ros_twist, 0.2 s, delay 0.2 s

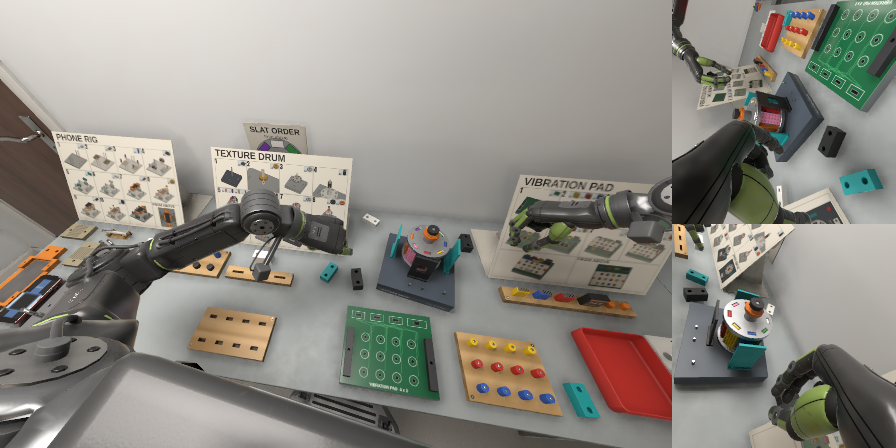R 501 -320 194, -7 6 -100, 61 80 0, 9, tips 16 35 125, 23 59 126, 6 58 125, -10 40 66, -21 39 60. L 411 109 149, 47 0 -88, 0 100 0, 49, tips 15 -3 124, 15 -91 126, 6 -43 74, -10 -40 66, -21 -39 60. Base. Camera 99 19 609, 64 16 -75, 25 -97 0

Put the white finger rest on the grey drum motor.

right_twist: {linear: {x: 0.000, y: 0.002, z: 0.001}, angular: {x: 0.00, y: 0.00, z: 0.00}}
right_gripper: {position: 0.009}
right_thumb: {thumb_x: 0.000, thumb_y: 0.000, thumb_z: 0.000}
right_index: {index_x: 0.000, index_y: 0.000, index_z: 0.000}
right_middle: {middle_x: 0.000, middle_y: 0.000, middle_z: 0.000}
right_ring: {ring_x: 0.000, ring_y: 0.000, ring_z: 0.000}
right_little: {little_x: 0.000, little_y: 0.000, little_z: 0.000}
left_twist: {linear: {x: -0.011, y: 0.187, z: -0.037}, angular: {x: 0.00, y: -0.16, z: 0.05}}
left_gripper: {position: 0.050}
left_thumb: {thumb_x: 0.000, thumb_y: 0.000, thumb_z: 0.000}
left_index: {index_x: 0.000, index_y: 0.000, index_z: 0.000}
left_middle: {middle_x: 0.000, middle_y: 0.000, middle_z: 0.000}
left_ring: {ring_x: 0.000, ring_y: 0.000, ring_z: 0.000}
left_little: {little_x: 0.000, little_y: 0.000, little_z: 0.000}
cmd_vel: {linear: {x: 0.000, y: 0.000}, angular: {z: 0.00}}
